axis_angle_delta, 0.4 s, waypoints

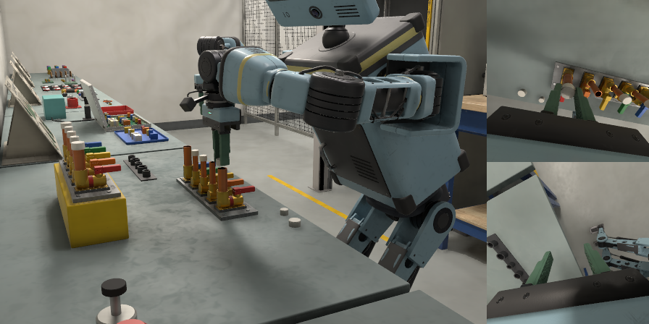R 308 -432 163, 0 0 -100, -99 16 0, 60. L 483 93 134, 0 0 -100, 2 -100 0, 26. Base. Camera 877 1118 408, -39 -89 -25, -91 40 -1

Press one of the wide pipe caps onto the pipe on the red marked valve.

right position: 0.0 0.0 0.0; rotation: 0.39 -0.82 -0.41 0.1
left position: 0.0 0.0 -0.8; gripper: 2.2
base: 0.0 0.0 0.0
